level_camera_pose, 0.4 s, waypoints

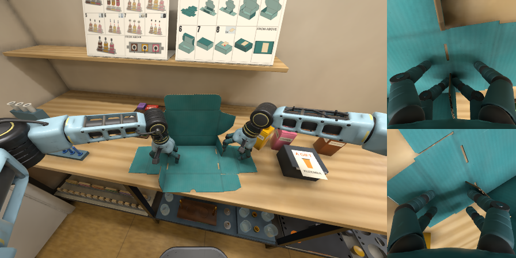R 176 462 354, -21 97 11, -85 -24 47, 57, tips 18 -37 131, 19 36 131, -19 37 131, -19 -37 132. L -115 478 335, 2 99 12, -99 0 14, 76, tips 19 48 131, 19 -44 131, -19 -7 130, -19 7 130. Base. Head 0 43. Camera 497, 0 68 73, 100 0 0
R544615339479597511415476547057t500500500i500500500m500500500r500500500 L471619334502599512401500514076t500500500i500500500m500500500r500500500 B500500500 E500500

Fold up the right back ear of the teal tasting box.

R535616339472596505406472517057i500500501m500499501 L471623334501599512401500514077t500500501i500500501m500508497r500491496
